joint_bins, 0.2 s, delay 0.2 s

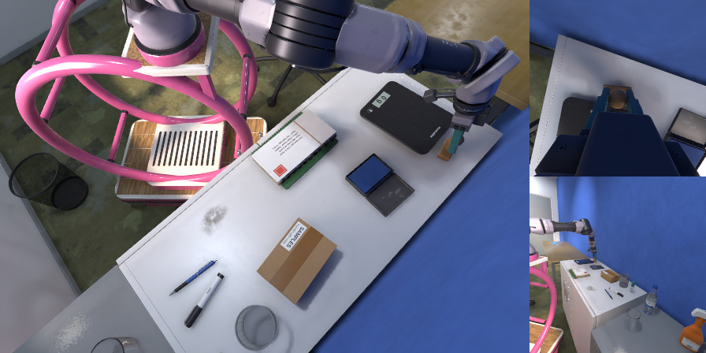R joints 42 80 54 68 119 -62 -108, 964 -333 47, 22 -13 -97, -53 -85 0, 30. Camera 543 -743 746, -10 41 -91, 100 4 -9

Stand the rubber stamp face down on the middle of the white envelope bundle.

129 124 129 131 131 126 129 77
